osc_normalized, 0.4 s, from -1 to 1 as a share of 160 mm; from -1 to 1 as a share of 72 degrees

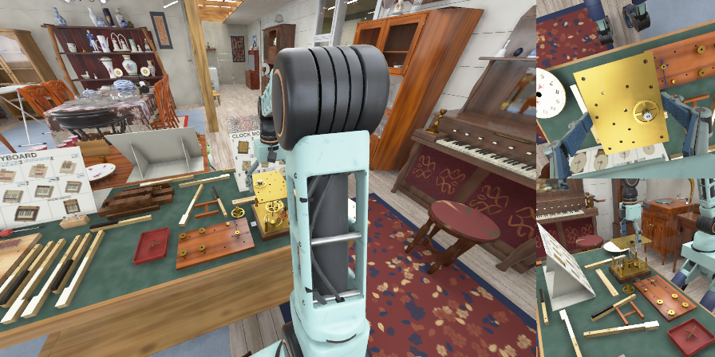R 491 -98 191, 0 1 -100, 6 100 0, 129. Base. Camera 2 102 603, 76 -30 -58, -37 -93 0

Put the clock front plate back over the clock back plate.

[0.003, -0.085, -0.140, 0.000, 0.000, 0.000, -0.68, 0.000, 0.000, 0.000]
